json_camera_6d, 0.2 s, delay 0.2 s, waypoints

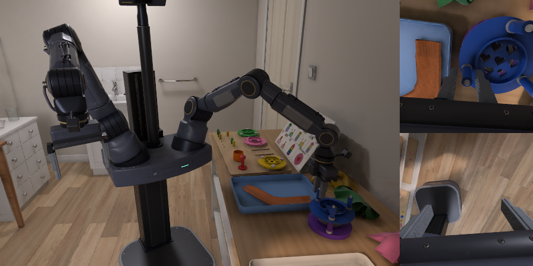R -306 92 686, 3 94 34, -87 19 -46, 110. L 439 217 958, 2 94 34, 10 34 -93, 28. Base. Camera 1410, -3 -94 -34
{"right": {"position": [-0.306, 0.092, 0.686], "rotation": [0.497, 0.284, -0.820, -0.867, 0.191, -0.460], "gripper": 0.110}, "left": {"position": [0.439, 0.217, 0.958], "rotation": [0.994, -0.059, 0.090, 0.104, 0.339, -0.935], "gripper": 0.028}, "base": [0.000, 0.000, 0.000]}

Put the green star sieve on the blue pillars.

{"right": {"position": [-0.306, 0.092, 0.687], "rotation": [0.497, 0.283, -0.820, -0.867, 0.191, -0.460], "gripper": 0.110}, "left": {"position": [0.433, 0.142, 0.965], "rotation": [0.995, -0.058, 0.084, 0.099, 0.334, -0.937], "gripper": 0.033}, "base": [-0.001, 0.000, 0.000]}
